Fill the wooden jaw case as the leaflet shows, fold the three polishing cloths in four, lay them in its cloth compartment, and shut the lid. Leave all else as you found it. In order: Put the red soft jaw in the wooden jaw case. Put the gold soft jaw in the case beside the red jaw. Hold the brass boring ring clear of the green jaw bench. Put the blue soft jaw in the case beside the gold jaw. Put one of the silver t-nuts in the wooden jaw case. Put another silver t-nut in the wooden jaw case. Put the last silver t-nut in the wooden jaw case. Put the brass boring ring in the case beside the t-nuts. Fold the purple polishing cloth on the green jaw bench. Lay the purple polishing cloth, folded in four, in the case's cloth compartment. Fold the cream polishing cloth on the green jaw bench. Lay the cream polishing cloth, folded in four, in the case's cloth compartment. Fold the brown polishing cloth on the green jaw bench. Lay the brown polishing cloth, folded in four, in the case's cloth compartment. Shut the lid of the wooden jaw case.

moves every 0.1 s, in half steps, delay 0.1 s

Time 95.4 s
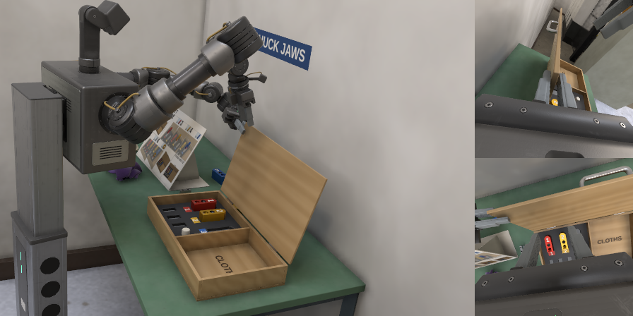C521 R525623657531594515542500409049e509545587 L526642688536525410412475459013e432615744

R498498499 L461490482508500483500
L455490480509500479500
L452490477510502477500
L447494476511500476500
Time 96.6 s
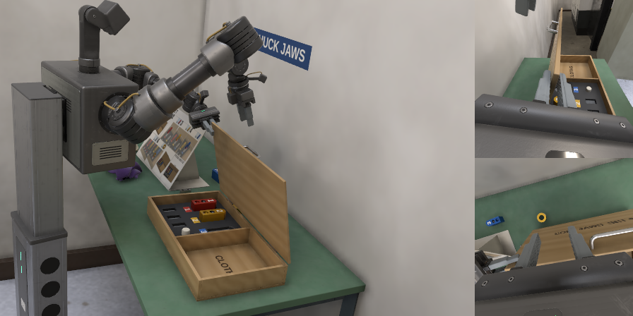C521 R525623656531594515542500409049e509545586 L497642675547525416413526459013e409618764

L439524470514500473500
L440528473514500473500
L444528474512500471500
L447532476512500471500
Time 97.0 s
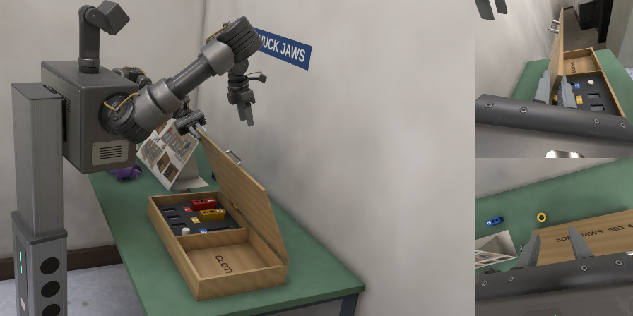C521 R525623656531594515542500409049e509545586 L486647669552523418419545462013e402622767

L450532476513500474500e475532506
L455534480511500476500e478532503
L459532481510502477500
L465532483509502479500
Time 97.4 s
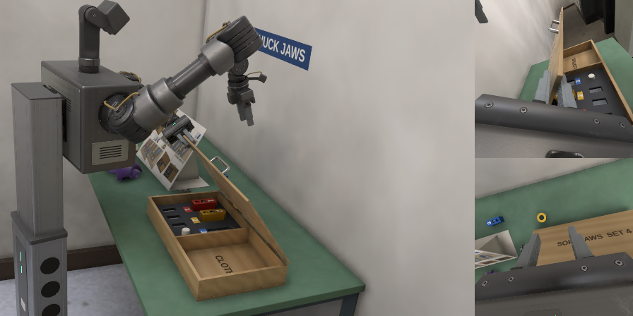C521 R525623656531594515542500409049e509544586 L477653665556520419428561466013e397629768

L468530485509500482500
L474526487508500483500
L477524490506500487500
L487514494505500491500
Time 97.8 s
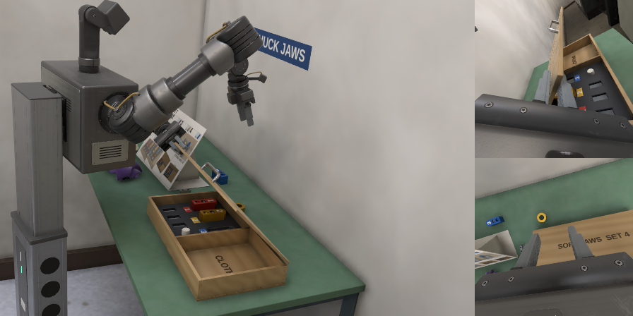C521 R525623656531594515542500409049e509544587 L471658662557518420436571470013e394636768

hold
L500500500
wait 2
R499510504499500502527
R501522508498500503500
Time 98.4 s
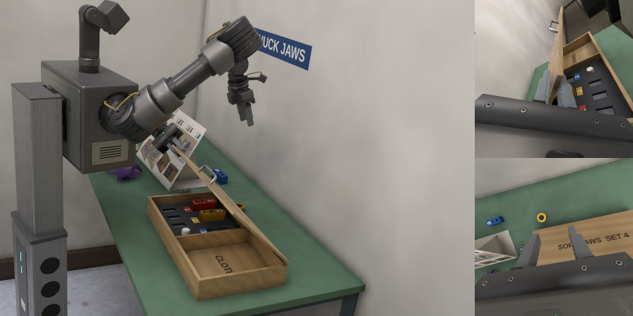C521 R525623656531594515542500409049e509544587 L469660662558518421438573471014e392638768

R502542517498500506500
R504558524497500508500
R505576532495500509500
R507588536494500511500
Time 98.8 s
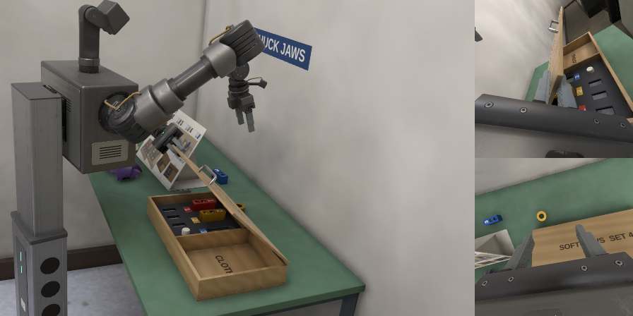C521 R525629659528595513542500409076e511548591 L469660662558518421438573471014e392638768

R506598541494500513500e527554559
R505598539494500513500
R505598539494500513500
R505596539494500513500
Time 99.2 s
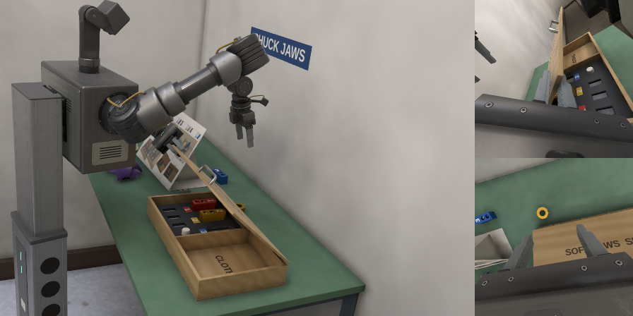C521 R526647666521597509542500409076e516557602 L469660662558518420438573471014e393638768

R507598539494500513500
R507598539496498512500
R507600536496500512500
R504600534496500512500
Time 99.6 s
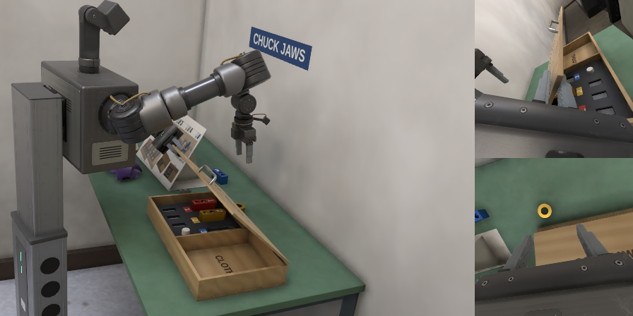C521 R527667674511599505543500410076e521574616 L469660662558518420438573471014e393638768

R502600530495500509500e502570552
R502600527497500508500
R501602521497500508500e503586541
R502602517497500508500e505592532
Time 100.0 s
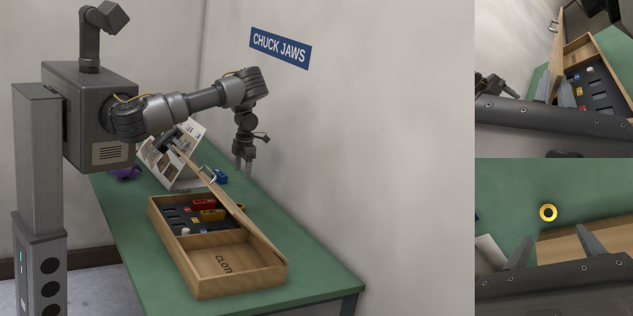C521 R528683679505600502542500409076e521584623 L469660662558518420438573471014e393638768

R500592513498500506500
R500578513499500504500
R498558509
R501538506
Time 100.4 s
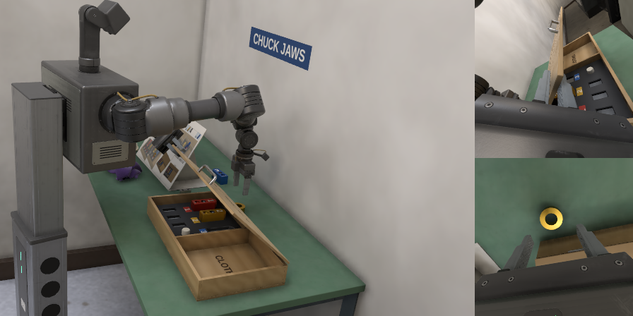C521 R528702682500600500542500409076e521602630 L469660662558518420438573471014e392638768

R500520503500500500500
hold
hold
hold
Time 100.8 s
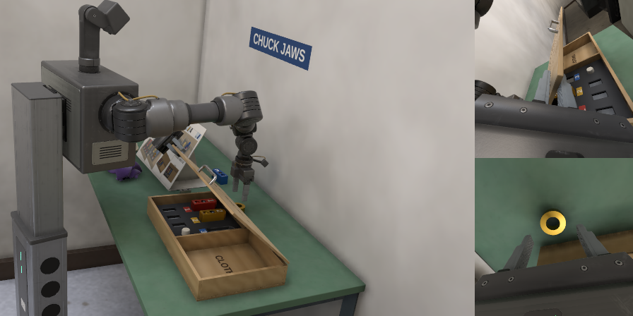C521 R528706683500600500542500409076e520604631 L469660662558518420438573471014e392638768

R500504500
R500512500
R502524501
R502532501
R502540501e500542503
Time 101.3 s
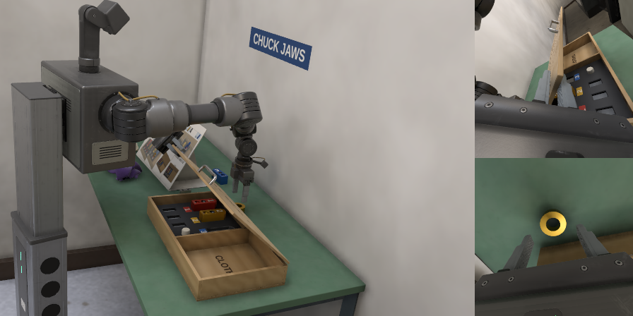C521 R528708683500600500542500409076e520605631 L469660662558518420438573471014e392638768

R502544501e498548499
R500546500e497546500
R503540502e494532508
R502532501
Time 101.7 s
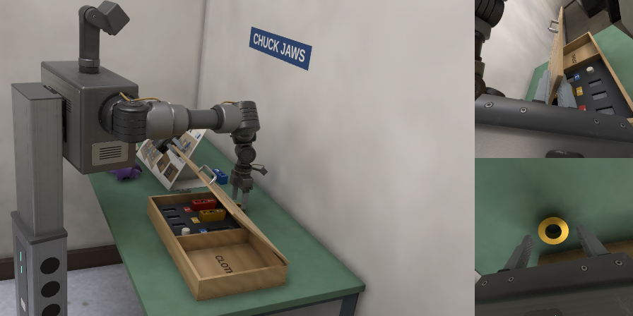C521 R528717683500600500542500409076e519614633 L470660662558518420438573471014e392638768

R500520500
hold
R499504502502498501500
hold
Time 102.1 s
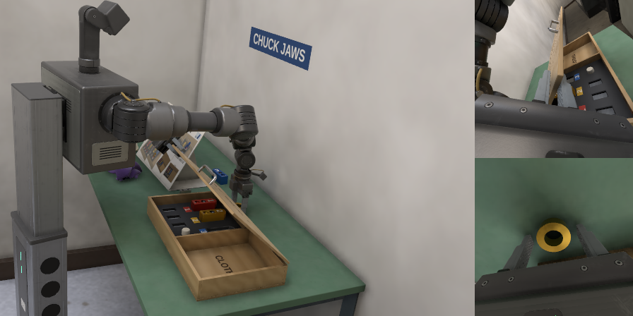C521 R528720683500600500542500409076e519616633 L469660662558518420438573471014e393638768

hold
hold
R500500500500500500460
R500500500500500500460
R500500500500500500460
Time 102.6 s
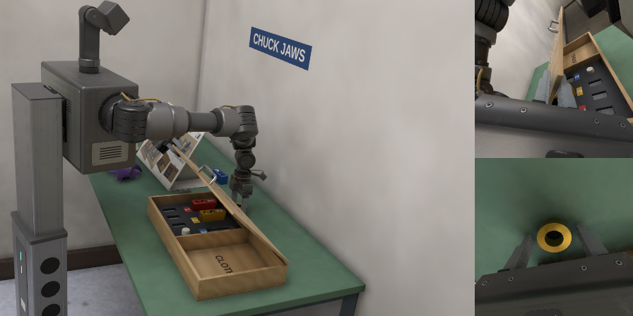C521 R528721684500600500543500410076e519616633 L469660662558518420438573471014e393638768

R500500500500500500460
R500500500500500500460
R500500500500500500490
R500500500500500500490
R500500500500500500490
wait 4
R500494500
R500488500
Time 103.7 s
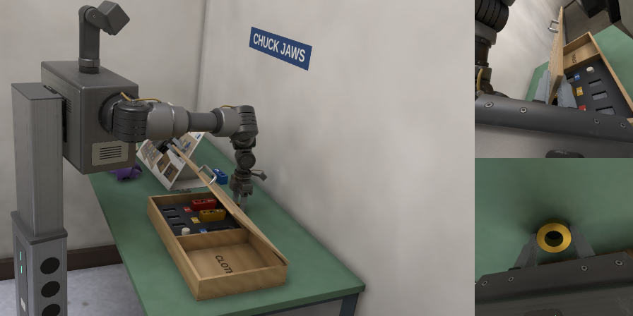C521 R528721684500600500543500410053e519616633 L469660662558518420438573471014e393638768

R500478500
R500470500
R501460498
R500450497498502499500
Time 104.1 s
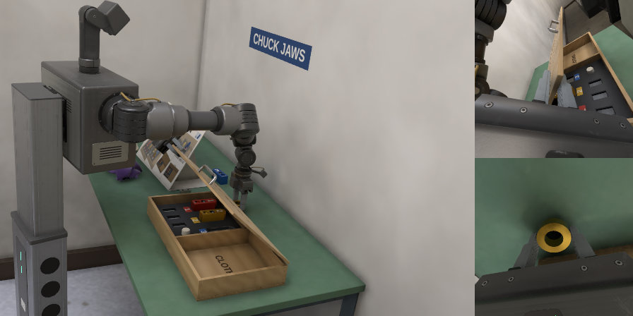C521 R528716684500600500543500410053e520613632 L470660662558518420438573471014e393638768

R500438497
R500430497
R501426493501500498500
R499424489
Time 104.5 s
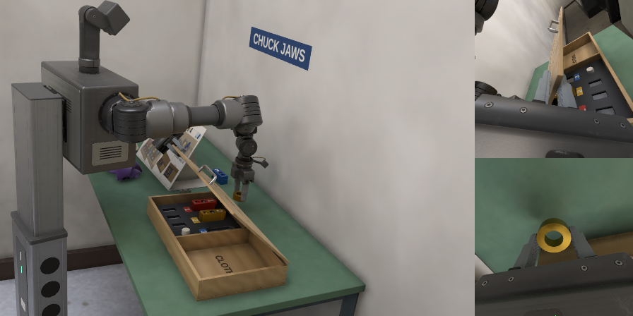C521 R528706683500600500542500409053e521607630 L470660662558518420438573471014e393638768

R500418484502500497500
R498414483501500496500
R499414479501500496500e506432467
R499412479501500496500e503434467
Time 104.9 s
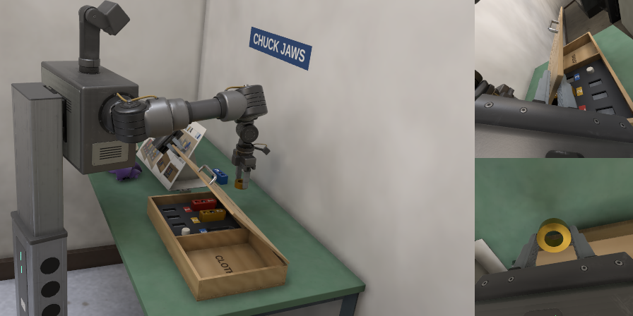C521 R528689680503600501542500409053e523593623 L470660662558518420438573471014e392638768

R500412474502500497500e502434461
R500412474502500494500
R498410473503500492500
R495410473505500491500
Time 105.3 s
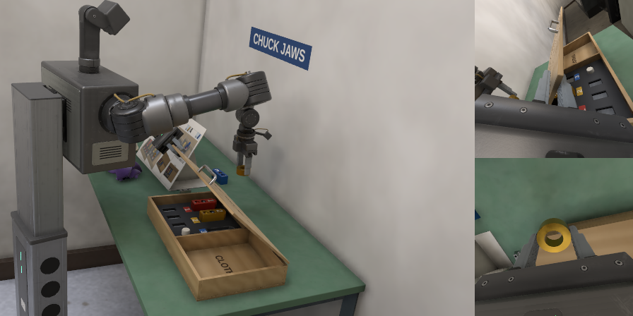C521 R528675676506600503542500409053e524584618 L469660662558518420438573471014e392638768

R497410472505500491500
R496412469503500490500
R495412471504500488500e485432455
R495414468506500487500e475422455
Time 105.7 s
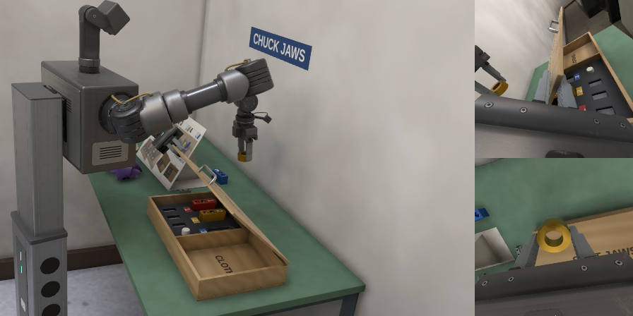C521 R528658670513599506542500409053e523573609 L470660662558518420438573471014e392638768

R494414469507500488500e472422452
R493414467506500489500
R493414467504500488500e471438452
R495414468506500487500e462432452
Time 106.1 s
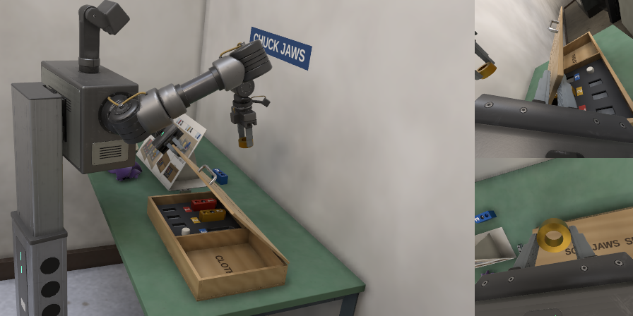C521 R526643664521597510542500409053e518560600 L470660662558518420438573471014e392638768

R495420471504500488500e459436455
R493428474506500489500e467450458
R495440478505500491500e476464466
R496450482503500492500e481474472
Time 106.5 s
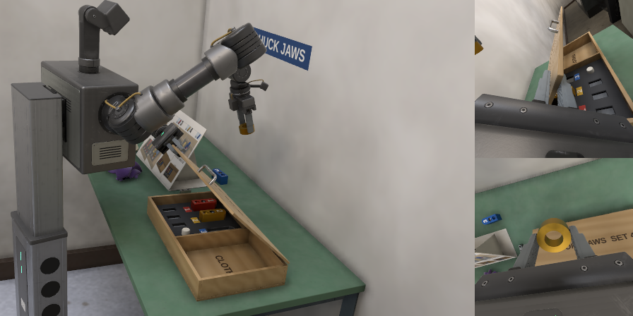C521 R525628659528595513542500409053e512549591 L470660662558518421438573471014e392638768

R497464488e486482482
R498474493500500497500
R500486497501500498500
hold
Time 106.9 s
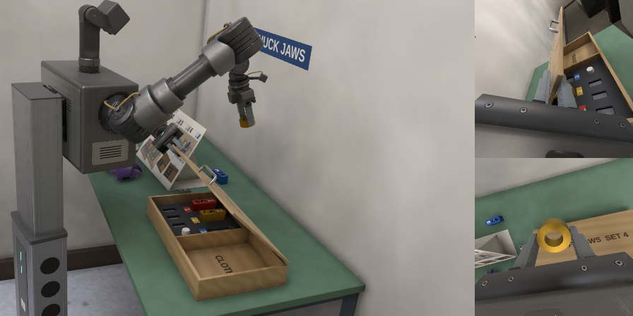C521 R525622657531594514542500409053e509545587 L470660662558518420438573471014e392638768

hold
hold
L509490502496500505500
L518482506493500509500
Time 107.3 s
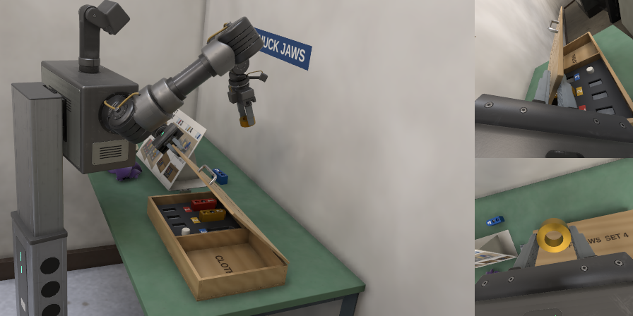C521 R525622657531594515542500409053e509545587 L470660662558518420438573471014e392638768

L527472511492498514500
L531470512492498517500
L536466516491498518500
L539466518490500520500
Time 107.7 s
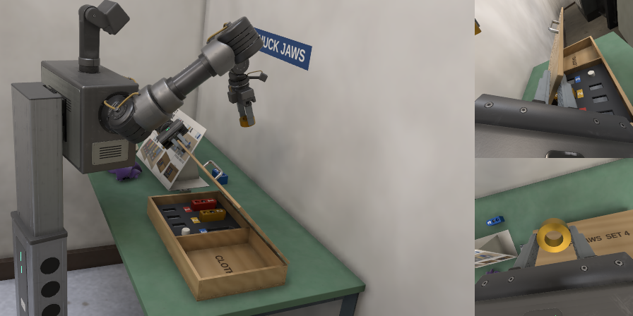C521 R525622657531594514542500409053e509545587 L474655664556519420432565468014e395634768

L544466519487500523500
L547466521487500526500
L553466524487500526500
L556468526489500527500
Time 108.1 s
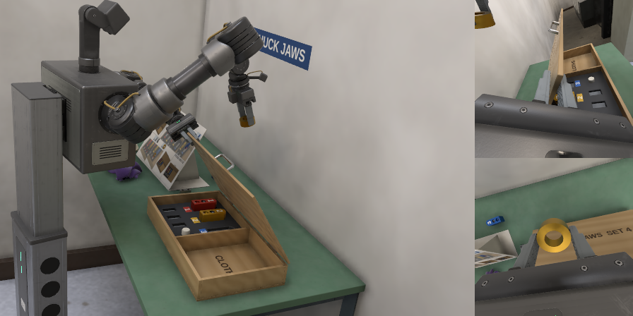C521 R525622657531594514542500409053e509545587 L482649667553521418422552464014e399627768

L559470529488498529500
L562472528487498530500e533466488
L563476529485498529500e535470484
L565478531485498529500e538476481
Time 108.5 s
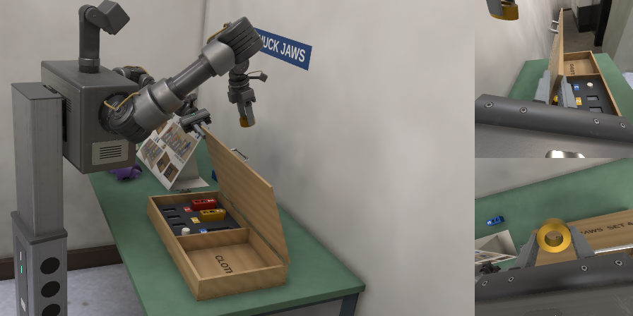C521 R525622657531594514542500409053e509545587 L494643673548524416414531460013e406619766

L565484531487500530500
L565486531486500530500
L565492531488500529500
L562496528486498527500
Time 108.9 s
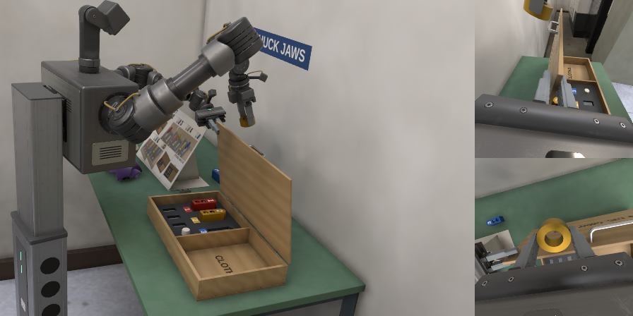C521 R525622657531594515542500409053e509545587 L506640679543525413410510458013e414616761

L560498527487498526500
L557500527487498526500
L554504525489500524500
L551506522490500523500
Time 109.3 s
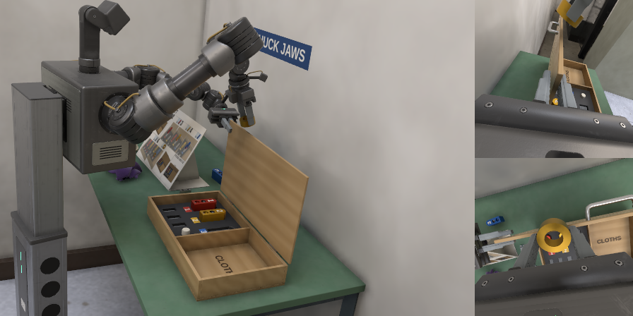C521 R525622657531594514542500409053e509545587 L516640684540525412410494458013e420616756

L545508520491500521500
L541508519492498519500
L535508517492498517500
L530508514494500513500
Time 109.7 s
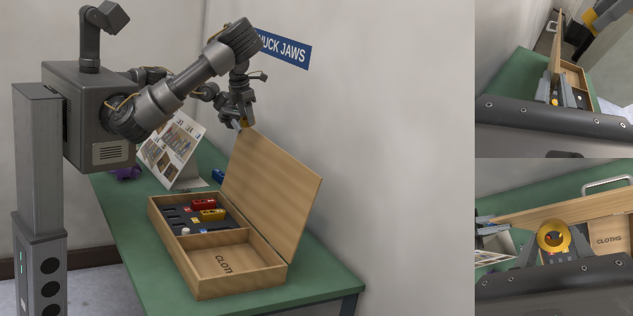C521 R525622657531594514542500409053e509545587 L524642688536525410411479459013e428615748

L518506509495500509500
L508502503
hold
hold
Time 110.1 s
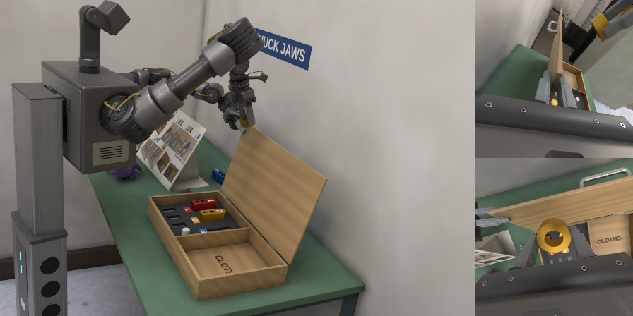C521 R525622657531594515542500409053e509545587 L528643689535524409413473459013e433615743

hold
L499498502501500498527
L498498503
L497498508
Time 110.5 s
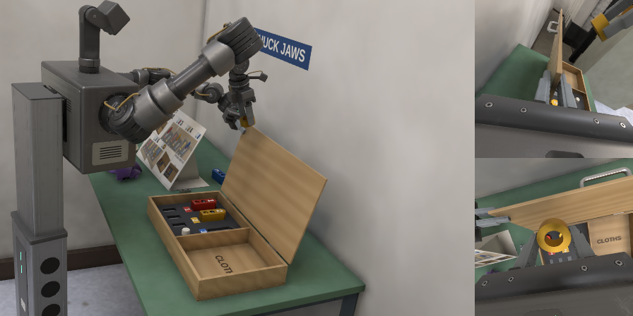C521 R525622657531594514542500409053e509545587 L527643689535524410413474459013e433615743

L493496512502500501500
L489492524
L484490533
L480488545
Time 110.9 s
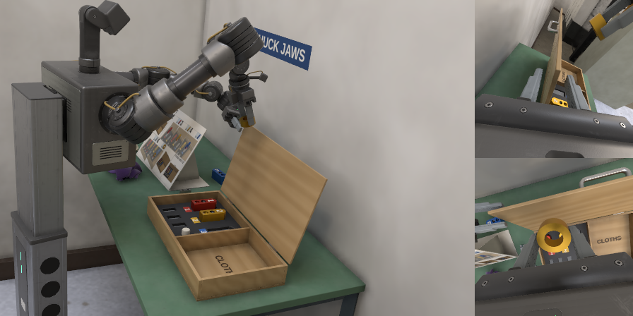C521 R525622657531594515542500409053e509545587 L526642692535525410413474459040e432614744

L476484553
L477482555
L478484554
L483488540
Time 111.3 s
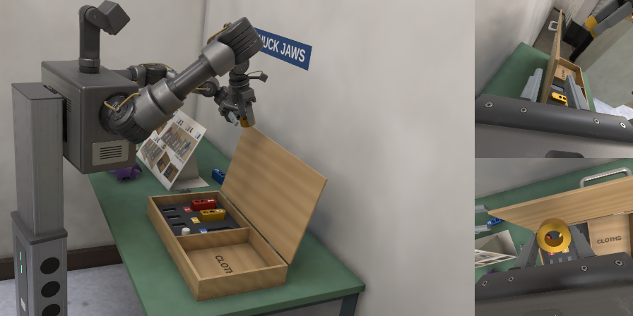C521 R525622657531594515542500409053e509545587 L522639702535525410413474459040e428612749

L488492529
L494496513
hold
hold
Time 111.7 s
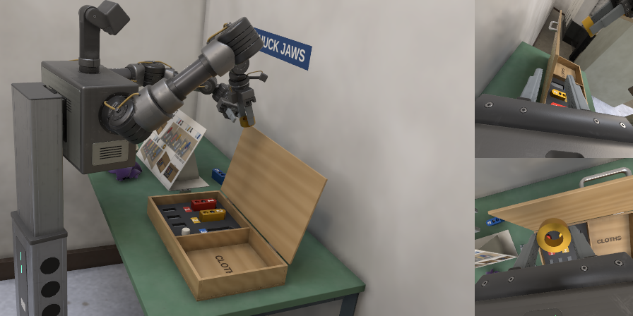C521 R525622657531594514542500409053e509545587 L520638707535525410413474459040e426611751

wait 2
L498498499
R498488499e497488500 L498490499e500490500
R498474499e497474500 L500474500e500476500
R498456499e497458500 L499456502e500460500
R497442500e496450499 L497444500e499448502
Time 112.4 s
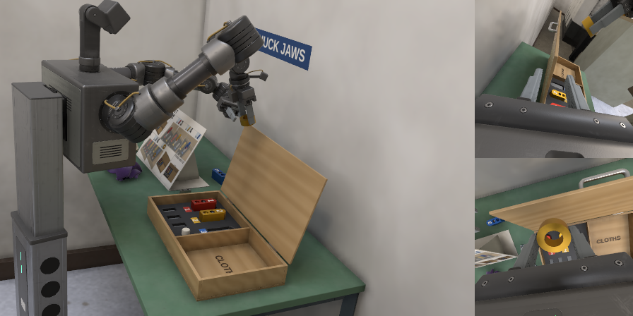C521 R525620657531594514542500409053e509543586 L521636707535525410413474459040e426609751

R497440500e496448499 L498442499e499448502
R497446500e497452500 L498448499e499452502
R498454499e500454500 L498456499e500456500
R500452500e500452500 L500454500e500454500
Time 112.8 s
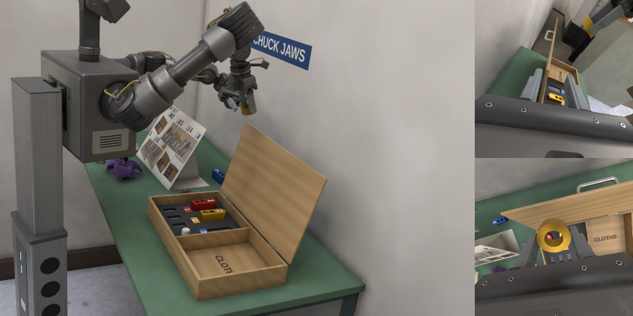C521 R525610657531594514542500409053e508534586 L520626707535525410413474459040e426599751

R500452500e500452500 L500456500e500454500
R498450499e500452500 L498452499e500454500
R498458499e502454501 L497460500e500458500
R498472499e503464502 L497472500e501468498
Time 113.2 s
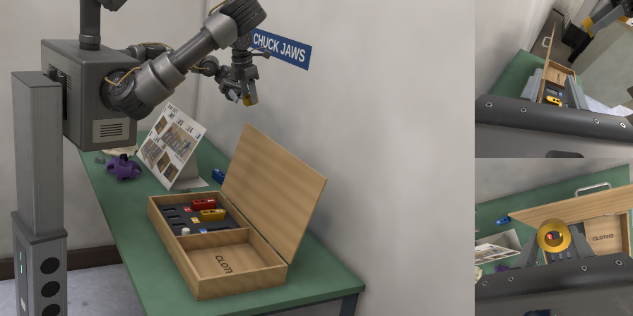C521 R525601657531594514542500409053e508525586 L521618707535525410413474459040e426591751

Re505482504
hold
R500498500
hold
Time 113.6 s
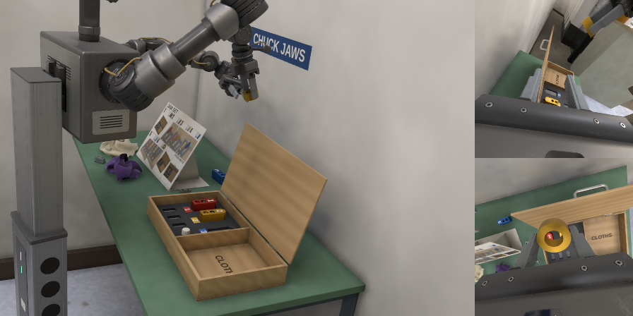C521 R525598657531594514542500409053e509521587 L520614707535525410413474459040e426587751

hold
hold
L497498500
L498498503 B500500498
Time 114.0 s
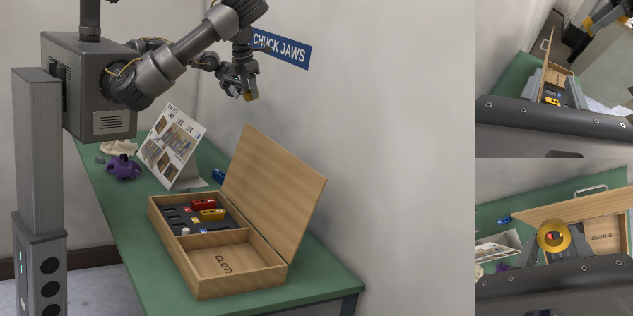C521 R525598657531594514542500409053e509521587 L520614707535525410413474459040e426587751

R501498496 L498500506 B500500496
R501498493500502500500 L496500505501498498500 B500500494
R501498488 L496500505 B500500493
R500498490 L494498508500498500500 B499500491
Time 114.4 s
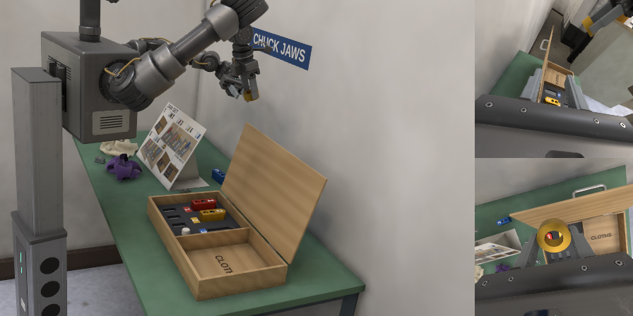C521 R526598654531594514541500409053e509521584 L521614706535525410412474459040e426587752

R500496490501502498500 L491498511500498500500 B499500489
R500496490 L488498516500496500500 B499500488
R500496490500502500500 L486498519500496500500 B500500487
R500498493 L486500527500494500500 B500500486
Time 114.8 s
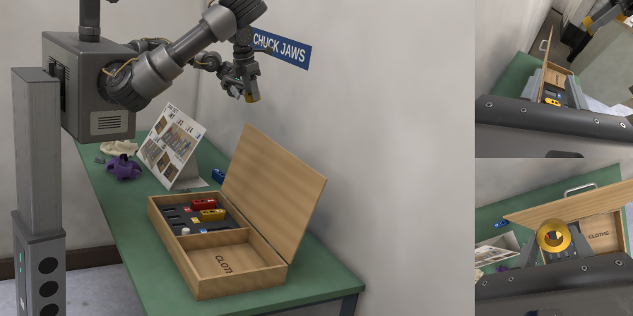C521 R527598649532594513538500407053e507521580 L522614704534525409412474460040e428587752

R501498496498502499500 L485500528500494500500 B500500484
R502498494 L484500530500494500500 B499500483
R500498493500502500500 L481498531500494500500 B499500482
R498496492 L478498533500494500500 B499500481
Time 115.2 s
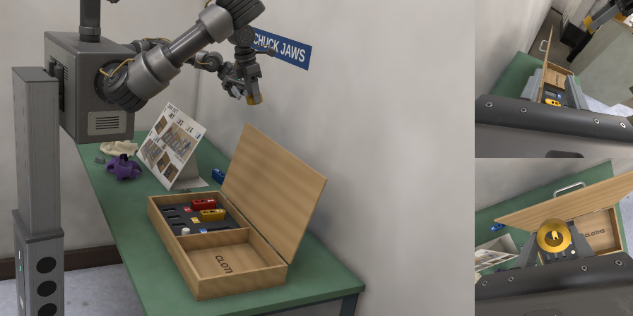C521 R528598642533594511533500405053e505521574 L523614704533525409412474461040e429587755

R498496492500502500500 L477498535500492500500 B499500480
R500496493 L478500538500492500500 B499500478
R499498495 L476500544500492500500 B499500477
R499498495 L474500545500492500500 B499500477
